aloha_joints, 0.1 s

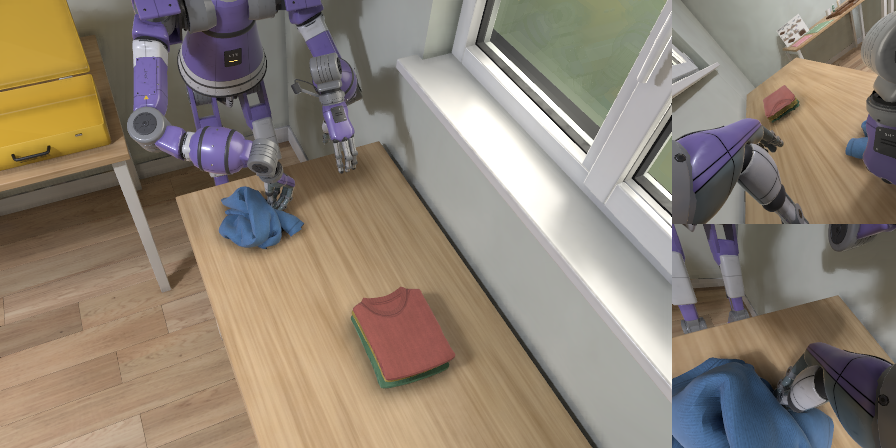R joints 81 23 -75 86 76 -80 -60, 456 -33 831, 16 -30 -94, -43 84 -34, 0, tips 15 48 123, 22 52 126, 4 44 124, -12 47 122. L joints 51 19 -20 126 15 -111 29, 480 141 986, 0 0 -100, -100 0 0, 96, tips 15 12 123, 21 -106 124, 4 -106 125, -13 -107 122. Torso joints 455. Base. Camera 1459 -315 2013, -57 27 -77, 40 92 3
[0.895, 0.328, -0.347, 2.208, 0.268, -1.931, 0.502, 1.00, 0.015, 0.012, 0.123, 0.021, -0.106, 0.124, 0.004, -0.106, 0.125, -0.013, -0.107, 0.122, 1.421, 0.402, -1.317, 1.494, 1.320, -1.390, -1.044, 0.00, 0.015, 0.048, 0.123, 0.022, 0.052, 0.126, 0.004, 0.044, 0.124, -0.012, 0.047, 0.122, 0.455, 0.000, 0.000, 0.000]

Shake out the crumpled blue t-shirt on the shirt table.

[0.895, 0.329, -0.346, 2.208, 0.268, -1.931, 0.502, 1.00, 0.015, 0.012, 0.123, 0.021, -0.106, 0.124, 0.004, -0.106, 0.125, -0.013, -0.107, 0.122, 1.432, 0.394, -1.312, 1.510, 1.324, -1.406, -1.021, 0.00, 0.016, 0.050, 0.119, 0.021, 0.053, 0.124, 0.004, 0.057, 0.125, -0.014, 0.064, 0.124, 0.455, 0.000, 0.000, 0.000]
